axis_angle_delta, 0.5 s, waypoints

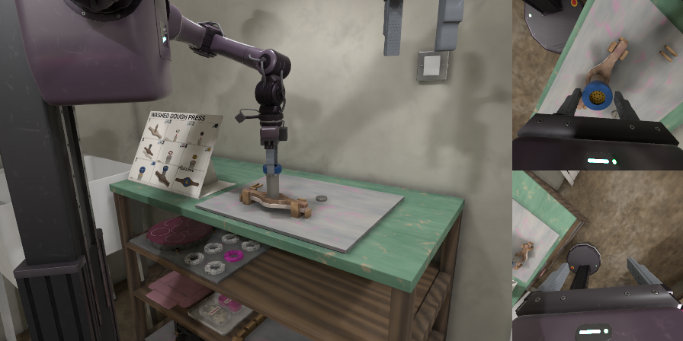R 475 -253 1276, 0 0 -100, 0 -100 0, 110. L 374 271 983, 0 0 -100, 30 95 0, 63. Camera 211 -698 1253, 11 95 -27, 99 -13 -4

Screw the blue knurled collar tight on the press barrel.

right position: 0.0 0.0 0.0
left position: 0.0 -0.1 0.0; rotation: 0.00 0.00 1.00 45.9; gripper: 2.5
